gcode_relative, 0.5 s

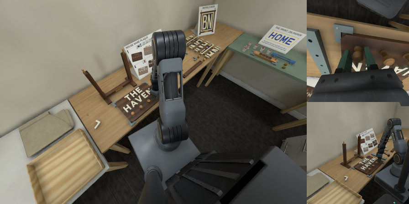R 384 -124 804, 0 0 -100, -53 85 0, 35. Base. Head -31 60. Camera -3 132 1497, 43 -26 -87, -52 -86 0

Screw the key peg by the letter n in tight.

G91 G1 X1.4 Y-0.6 Z33.8 A-1.5 B-3.5 C0.0 S35.4
